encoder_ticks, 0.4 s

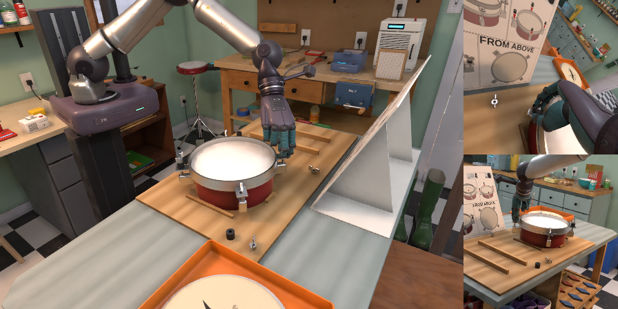R joints -55 57 -45 77 4 40 65, 642 213 96, 0 0 -100, 81 -59 0, 16, tips 15 29 125, 24 60 125, 7 59 124, -10 43 56, -22 41 51. Torso joints 754. Base. Camera 1039 -318 469, -64 58 -50, 69 72 -5
1423,2693,1536,2920,2093,2503,2790,16,15,29,125,24,60,125,7,59,124,-10,43,56,-22,41,51,754,0,0,2048

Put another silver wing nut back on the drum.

1422,2690,1535,2920,2092,2506,2789,32,15,23,124,24,70,125,7,70,125,-10,41,62,-22,39,56,754,0,0,2048
